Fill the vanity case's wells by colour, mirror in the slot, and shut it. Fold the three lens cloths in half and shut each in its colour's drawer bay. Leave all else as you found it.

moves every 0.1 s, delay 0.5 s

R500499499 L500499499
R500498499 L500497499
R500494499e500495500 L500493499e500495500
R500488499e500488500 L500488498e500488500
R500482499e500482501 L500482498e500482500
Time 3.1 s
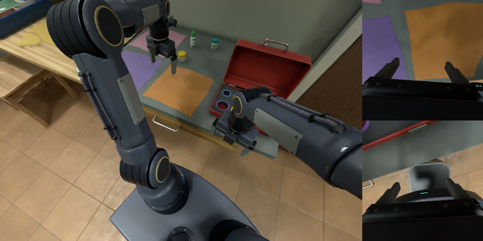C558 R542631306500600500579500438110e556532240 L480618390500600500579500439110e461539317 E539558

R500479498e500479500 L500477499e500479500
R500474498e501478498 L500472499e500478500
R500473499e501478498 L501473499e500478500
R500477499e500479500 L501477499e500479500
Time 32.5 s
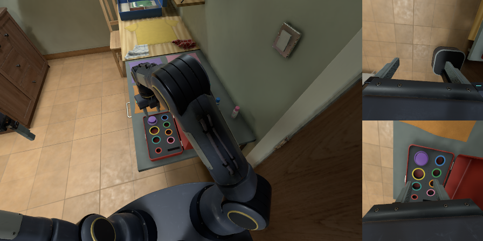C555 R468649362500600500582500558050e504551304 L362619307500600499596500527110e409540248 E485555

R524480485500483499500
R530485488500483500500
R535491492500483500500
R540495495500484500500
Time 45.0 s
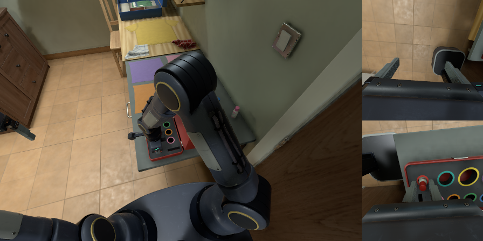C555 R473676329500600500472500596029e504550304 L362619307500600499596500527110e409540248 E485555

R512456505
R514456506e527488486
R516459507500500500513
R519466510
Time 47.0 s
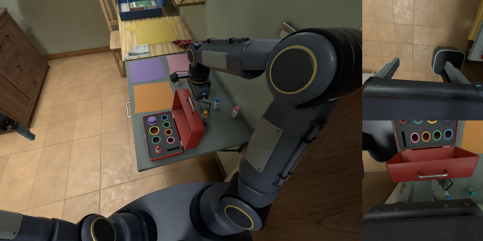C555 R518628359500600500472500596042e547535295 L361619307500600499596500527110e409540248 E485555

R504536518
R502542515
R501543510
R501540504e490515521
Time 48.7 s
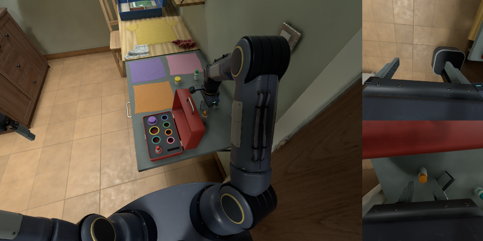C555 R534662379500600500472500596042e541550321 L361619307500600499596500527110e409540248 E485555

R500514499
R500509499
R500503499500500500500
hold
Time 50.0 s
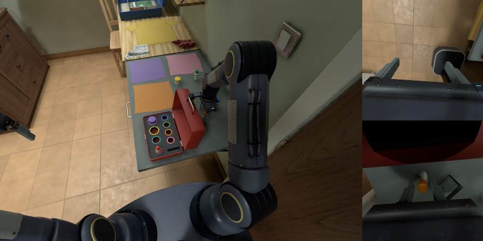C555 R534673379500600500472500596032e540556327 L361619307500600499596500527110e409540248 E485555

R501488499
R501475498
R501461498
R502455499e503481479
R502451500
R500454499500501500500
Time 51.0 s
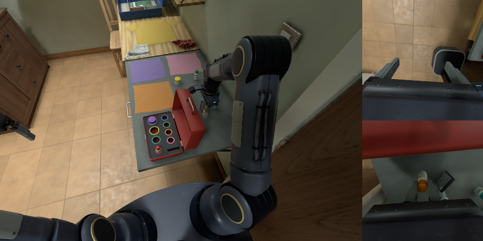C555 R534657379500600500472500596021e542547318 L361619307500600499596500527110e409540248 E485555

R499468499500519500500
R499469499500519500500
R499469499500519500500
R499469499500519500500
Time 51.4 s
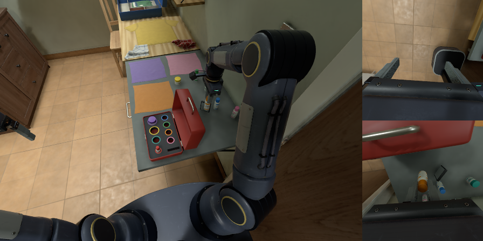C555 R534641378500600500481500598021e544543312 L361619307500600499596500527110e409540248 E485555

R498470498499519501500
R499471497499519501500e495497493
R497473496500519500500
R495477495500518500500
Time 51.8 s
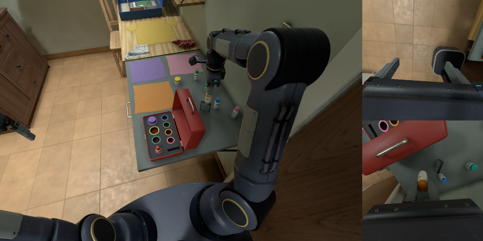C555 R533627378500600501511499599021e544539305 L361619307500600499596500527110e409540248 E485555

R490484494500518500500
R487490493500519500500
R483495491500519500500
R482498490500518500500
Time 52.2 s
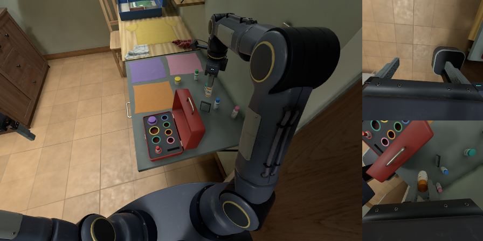C555 R532616378499600500534500594021e543538303 L361619307500600499596500527110e409540248 E485555

R481499490500519500500
R481499491500519500500
R481499491500518500500
R481499491500519500500
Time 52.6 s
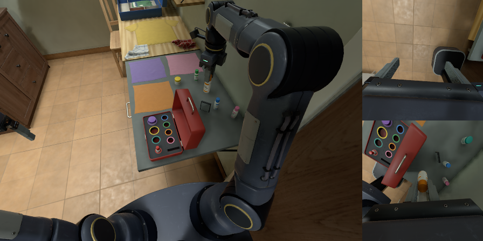C555 R527609375500600500561500579021e540536299 L361619307500600499596500527110e409540248 E485555

R481499490500519501500
R481499490500518501500
R482498490500518500500e485500494
R481498491499519500500
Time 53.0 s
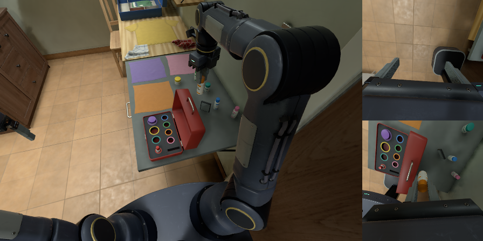C555 R518608372500600500580500560021e537536296 L361619307500600499596500527110e409540248 E485555

R481499491500519500500
R481500490500519500500
R481499489500518500500
R481499490500518501500
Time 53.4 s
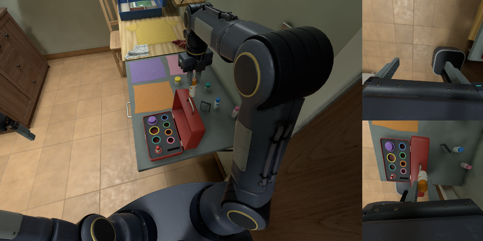C555 R510608368500600500593500537021e532535294 L361619307500600499596500527110e409540248 E485555

R482499490500519501500
R481500490500519500500
R481500489500519500500
R481500490500519500500
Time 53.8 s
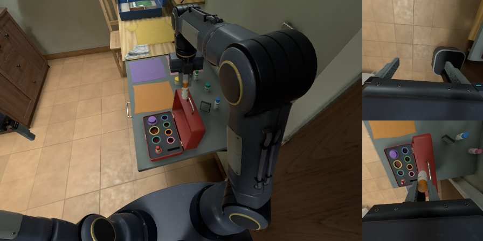C555 R503608365500600500599500514021e528535292 L361619307500600499596500527110e409540248 E485555

R485503491500518501500
R487507492500519500500e483504494
R491513494500519500500
R493518496500519500500
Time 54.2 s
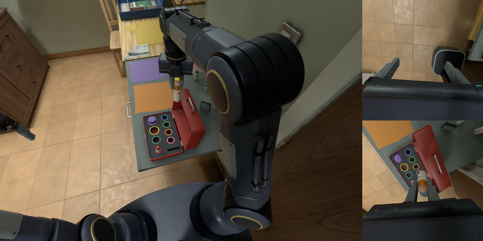C555 R495608361500600500599500487021e523536289 L361619307500600499596500527110e409540248 E485555

R497522497500518501500
R499524498500518501500
R499525499500519500500
R499526499500519500500
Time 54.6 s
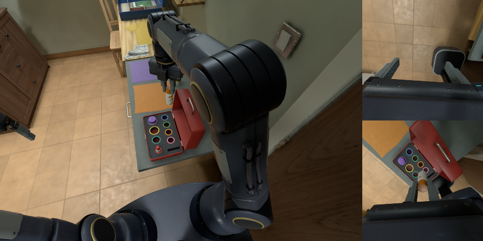C555 R488609358500600500592500461021e518537286 L361619307500600499596500527110e409540248 E485555

R499526498500519500500
R499526498500519500500
R499525498501518500500
R500527498501518500500e481511502
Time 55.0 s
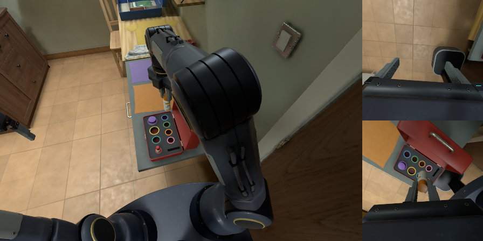C555 R485620357499600500576500435021e510540286 L361619307500600499596500527110e409540248 E485555

R500527499500519501500e481513503
R500529499500518501500e482514506
R500533499500514500500e485514508
R500537498500509500500e485515511
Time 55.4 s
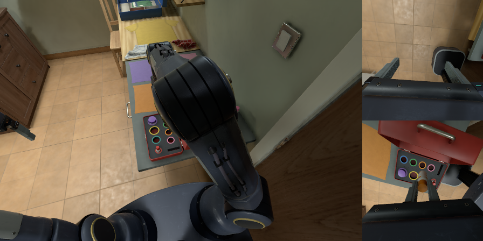C555 R484631357500600500556500417021e504543286 L362619307500600499596500527110e409540248 E485555

R501539499
R502537500
R501530499
R501520499
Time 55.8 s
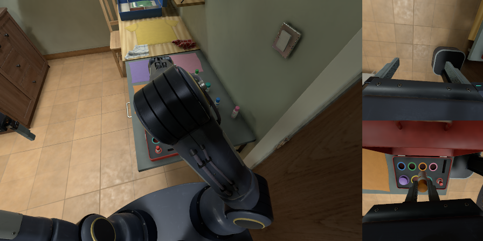C555 R484643357500600500533500406021e497548288 L362619307500600499596500527110e409540248 E485555

R501510499
hold
hold
hold
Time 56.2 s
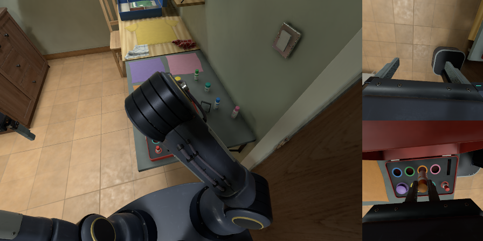C555 R484657357500600500528500404021e493553292 L362619307500600499596500527110e409540248 E485555

R501500499
R501503499
R502505500
R502506500
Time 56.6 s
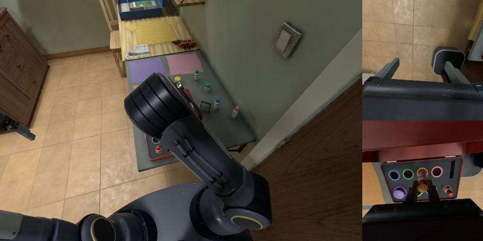C555 R484663356500600500528500404021e491555295 L362619307500600499596500527110e409540248 E485555

R501506500
R501506499
R501505499
R501505499
R501505500
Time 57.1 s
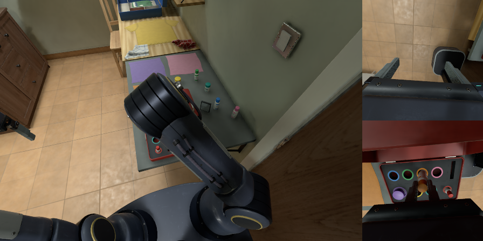C555 R484664357500600500528500404021e491556295 L362619307500600499596500527110e409540248 E485555

R501505500
R501505500
R501505499
R501505499
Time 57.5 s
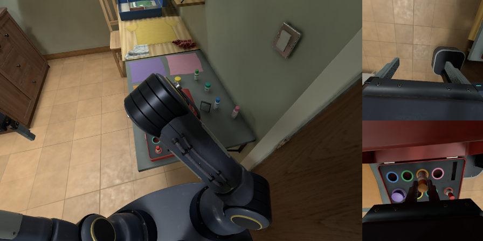C555 R484667356500600500528500404021e491557296 L362619307500600499596500527110e409540248 E485555

R501505500
R501505500
R501505500
R501499499
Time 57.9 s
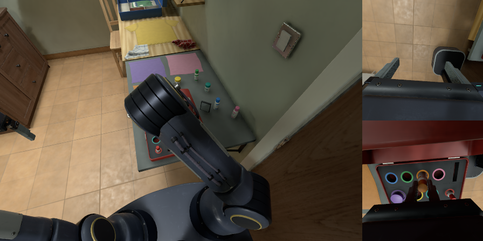C555 R484669357500600500528500404021e490558298 L362619307500600499596500527110e409540248 E485555

hold
hold
hold
hold
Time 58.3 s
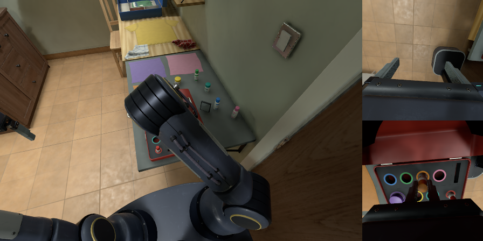C555 R484671357500600500528500404021e489559299 L362619307500600499596500527110e409540248 E485555

hold
R501499500500500500515
R501500500500500500511
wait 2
R501499499
hold
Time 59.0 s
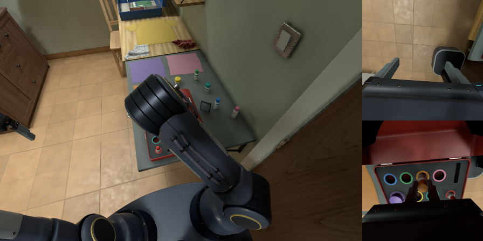C555 R484671357500600500528500404021e490559299 L362619307500600499596500527110e409540248 E485555

hold
hold
R502490500
R502478500
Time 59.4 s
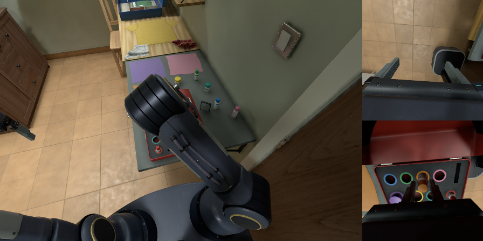C555 R484671357500600500528500404032e490559299 L362619307500600499596500527110e409540248 E485555

R502465499
R501458499501501500500
R501454500
R502453501
R502454502
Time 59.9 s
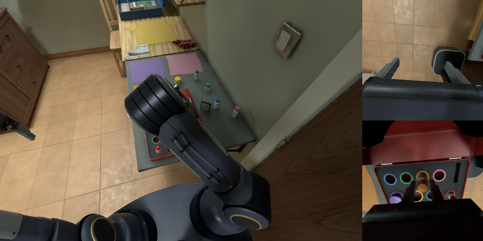C555 R484670357500600500528500404032e490559298 L362619307500600499596500527110e409540248 E485555

R502455503e509489489
R502456503
R504459504500500500510
R511467509
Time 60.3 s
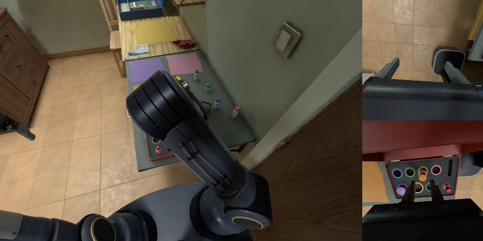C555 R484654357500600501527501404032e494551292 L362619307500600499596500527110e409540248 E485555

R519475514
R527485518
R532492521
R537496523
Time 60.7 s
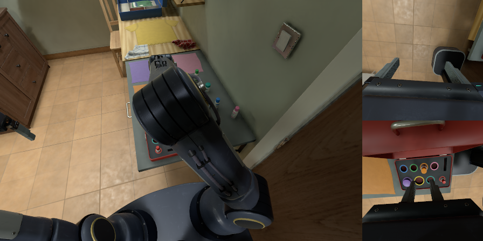C555 R484636358500600501527501404032e499546286 L362619307500600499596500527110e409540248 E485555

R539498524
R540500524
R540501524e510507524
R539500523
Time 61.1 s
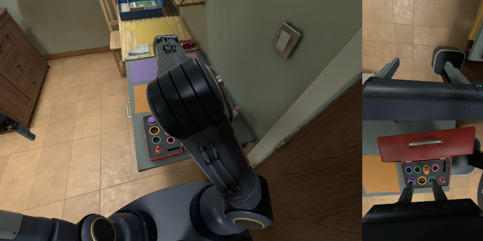C555 R492624365500600501527501404042e506543291 L362619307500600499596500527110e409540248 E485555

R540499524
R541499524
R540500523
R540500523
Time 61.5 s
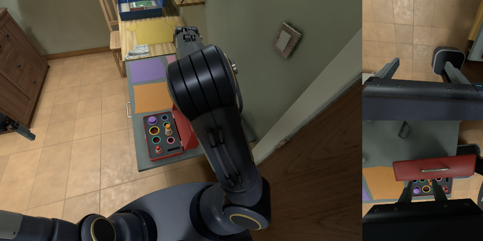C555 R508624375500600501527501404042e511544300 L361619307500600499596500527110e409540248 E485555

R539502523500500500500
R536508521
R533515518
R528523515
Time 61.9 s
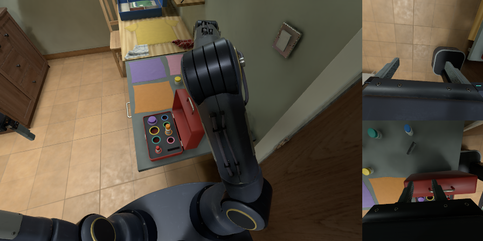C555 R521624384500600501527501404042e516546307 L361619307500600499596500527110e409540248 E485555

R524529514
R522534513
R521538513e505523523
R517540510
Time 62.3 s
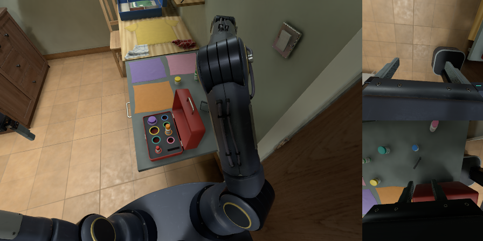C555 R537625394500600500527500404042e523551318 L361619307500600499596500527110e409540248 E485555

R513542508
R508539504
R504534501
R500526500
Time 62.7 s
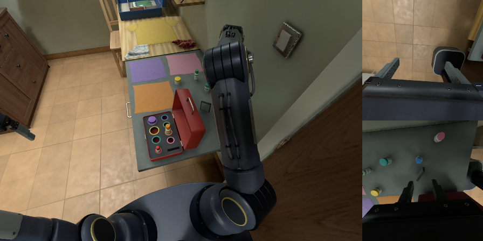C555 R547637400500600500527500404042e527558327 L361619307500600499596500527110e409540248 E485555

R500518499
R500509499
hold
hold
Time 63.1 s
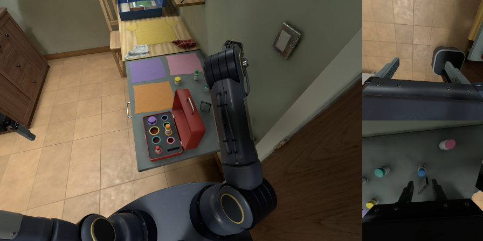C555 R553654404500600500527500404042e529567334 L361619307500600499596500527110e409540248 E485555

hold
hold
R501503500
R501508501
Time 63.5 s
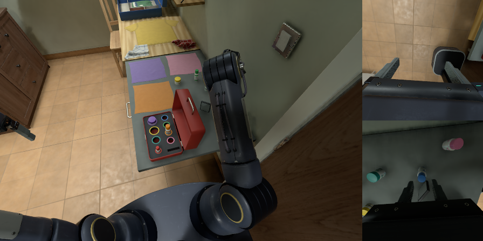C555 R553662404500600500527500404042e529570336 L361619307500600499596500527110e409540248 E485555

R501513501
R501516500
R502517500500499499500
R502517500
R501512500
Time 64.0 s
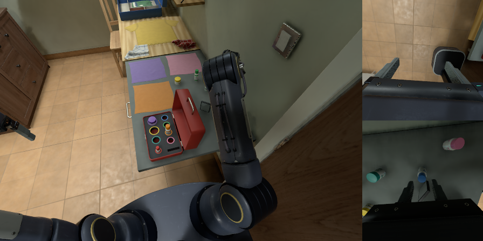C555 R553664404500600500527501404042e529571337 L361619307500600499596500527110e409540248 E485555

R502507500
R502503499
R501501499
hold
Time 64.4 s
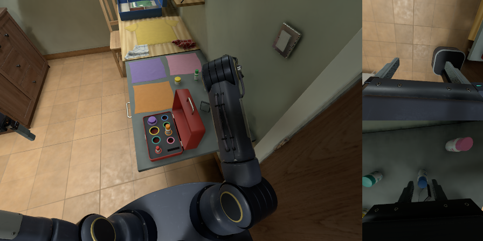C555 R553670405500600500528500404042e529574339 L361619307500600499596500527110e409540248 E485555

R500499499500500500460
R501499499500500500460
R501499499500500500460
R501499499500500500466
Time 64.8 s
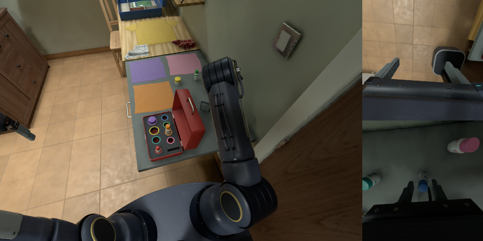C555 R553673405501600500528500404042e529576340 L361619307500600499596500527110e409540248 E485555

hold
hold
hold
hold
hold
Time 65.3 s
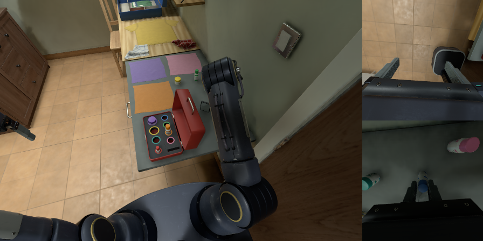C555 R553673405501600500528500404022e529576340 L361619307500600499596500527110e409540248 E485555

hold
R500489499
R501477499
R500465499500500501500e499486492
R500457498e499484490
R499453498
R497451497
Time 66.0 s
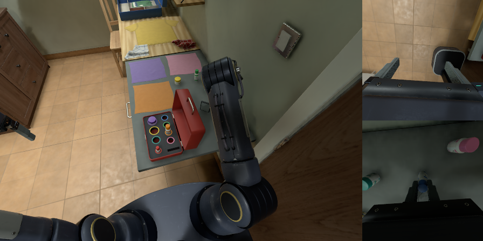C555 R553673405501600500528500404021e529576340 L361619307500600499596500527110e409540248 E485555

R493453496500501500500
R488454496
R484458494
R480460492
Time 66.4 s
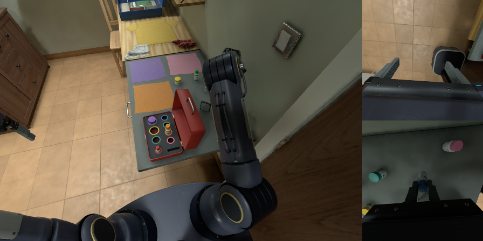C555 R553655404500600500528500404021e529568335 L361619307500600499596500527110e409540248 E485555

R476462490
R473463490
R471466489
R468469489e486491486
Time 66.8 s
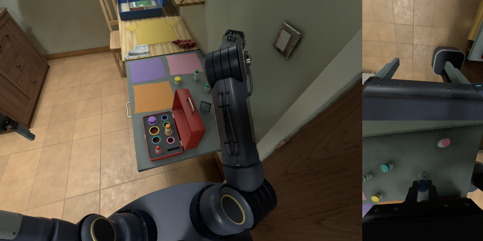C555 R548636403500600500527500404021e528560329 L361619307500600499596500527110e409540248 E485555

R466474488e484493487
R463480488
R460489487
R459495487
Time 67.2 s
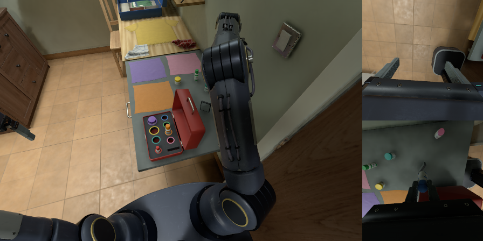C555 R538622399500600500527500404021e525554321 L361619307500600499596500527110e409540248 E485555

R456499486
R456500485
R456499486
R456498486
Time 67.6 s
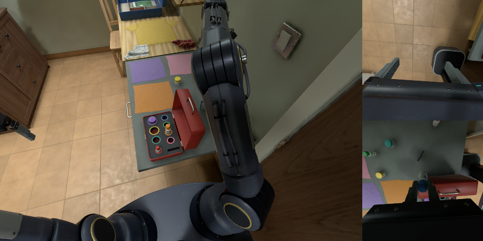C555 R525614395500600500527500404021e520551317 L361619307500600499596500527110e409540248 E485555

R457499487e480507492
R457501488e479508493
R461505488e481508494
R465511488
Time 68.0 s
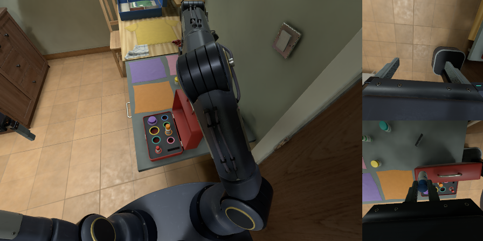C555 R506613389500600500527500404021e513550311 L361619307500600499596500527110e409540248 E485555

R474519490
R481526492
R489535495
R495541497
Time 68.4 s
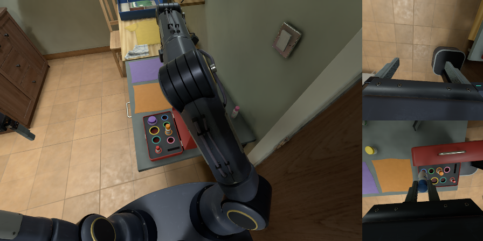C555 R486614383500600500527500404021e503553306 L362619307500600499596500527110e409540248 E485555

R498546498
R499546498
R500547498e487516507
R500547499e488518508
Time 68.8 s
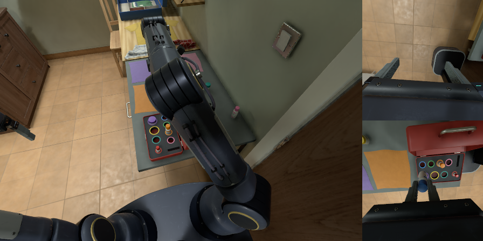C555 R477624380500600500527500404021e498555304 L362619307500600499596500527110e409540248 E485555

R501543500e490518509
R502536499e493516509
R501526499
R501518499
